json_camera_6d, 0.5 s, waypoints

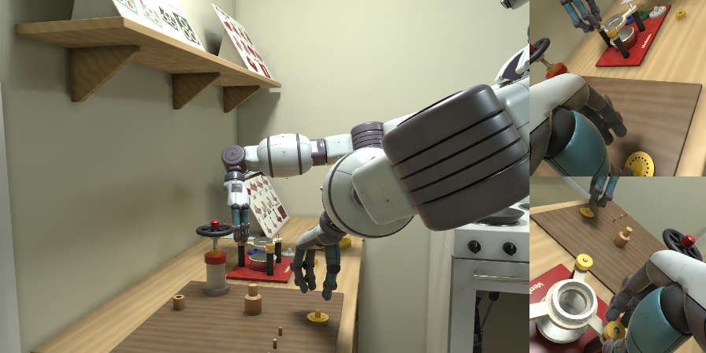R -74 181 1362, 1 99 12, 1 12 -99, 22, tips 21 33 153, 34 74 155, 9 78 154. L 120 254 999, 0 99 11, 59 9 -80, 40, tips 21 -28 153, 34 -88 154, 9 -88 154. Base. Camera 457, -1 -99 -12
{"right": {"position": [-0.074, 0.181, 1.362], "rotation": [1.000, -0.013, 0.012, 0.014, 0.118, -0.993], "gripper": 0.022, "thumb": [0.021, 0.033, 0.153], "index": [0.034, 0.074, 0.155], "middle": [0.009, 0.078, 0.154]}, "left": {"position": [0.120, 0.254, 0.999], "rotation": [0.806, -0.067, 0.588, 0.592, 0.090, -0.801], "gripper": 0.040, "thumb": [0.021, -0.028, 0.153], "index": [0.034, -0.088, 0.154], "middle": [0.009, -0.088, 0.154]}, "base": [0.000, 0.000, 0.000]}

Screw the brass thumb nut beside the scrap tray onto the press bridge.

{"right": {"position": [-0.072, 0.182, 1.364], "rotation": [0.777, 0.074, -0.626, -0.630, 0.102, -0.770], "gripper": 0.003, "thumb": [0.022, 0.047, 0.150], "index": [0.033, 0.067, 0.152], "middle": [0.009, 0.071, 0.152]}, "left": {"position": [0.120, 0.253, 1.000], "rotation": [0.806, -0.066, 0.588, 0.592, 0.089, -0.801], "gripper": 0.040, "thumb": [0.021, -0.028, 0.153], "index": [0.034, -0.087, 0.154], "middle": [0.009, -0.088, 0.154]}, "base": [0.000, 0.000, 0.000]}
